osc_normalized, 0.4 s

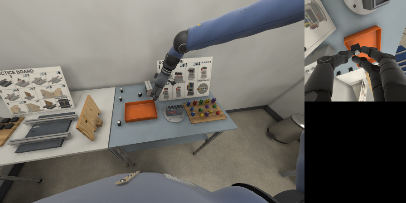R 623 40 116, -15 36 -92, -97 12 21, 8, tips 0 -18 177, 15 25 179, -15 0 174. Base. Camera 134 3 613, 65 6 -75, 9 -100 0

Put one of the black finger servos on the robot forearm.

[-0.175, -0.570, 0.072, -0.015, 0.035, 0.026, 1.00, 0.000, 0.000, 0.000, 0.000, 0.000, 0.000, 0.000, 0.000, 0.000, 0.000, 0.000, 0.000]
